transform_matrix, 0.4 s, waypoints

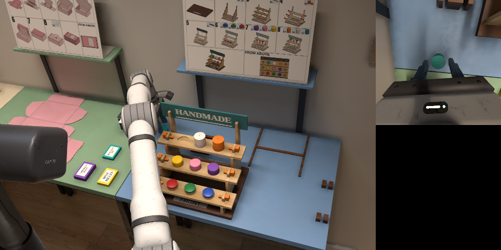R 785 18 53, -5 -20 -98, -97 23 0, 52. Base. Camera -417 -141 1090, 75 4 -66, -4 -99 -11
matrix: -0.227 -0.973 -0.049 0.785 -0.952 0.232 -0.200 0.018 0.206 0.001 -0.978 0.053; gripper: 0.052
base: 0.000 0.000 0.000

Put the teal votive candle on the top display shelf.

matrix: -0.227 -0.973 -0.048 0.785 -0.952 0.232 -0.200 0.017 0.206 0.001 -0.979 0.031
